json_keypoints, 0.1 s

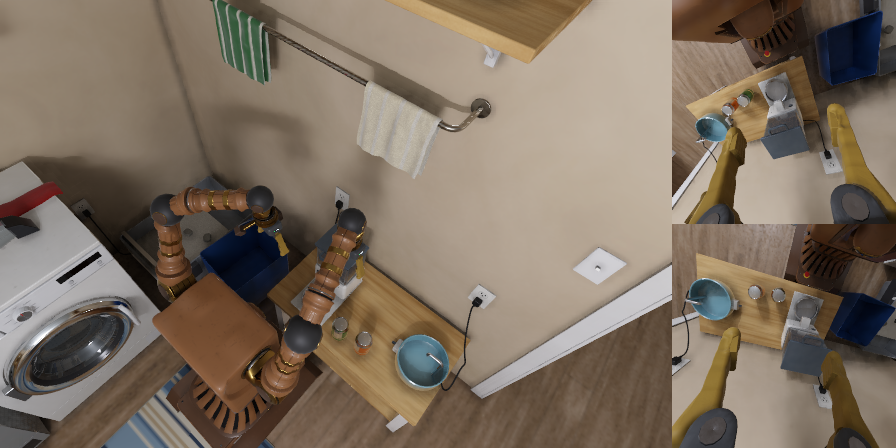R 383 -201 998, -1 0 -100, 0 100 0, 100. L 300 24 985, 7 -4 -100, 12 99 -3, 100. Camera -89 -499 1998, 46 34 -82, 65 -76 5
{"right": {"points": [384.5, -200.7, 1118.0, 383.2, -260.7, 998.0, 383.1, -140.7, 998.0]}, "left": {"points": [291.7, 28.6, 1104.7, 307.2, 83.3, 983.2, 292.8, -35.8, 987.0]}}

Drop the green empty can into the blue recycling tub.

{"right": {"points": [384.6, -200.5, 1117.7, 383.2, -260.7, 997.8, 383.1, -140.7, 997.6]}, "left": {"points": [286.9, 6.5, 1040.9, 321.9, 48.5, 918.4, 288.5, -66.3, 928.2]}}
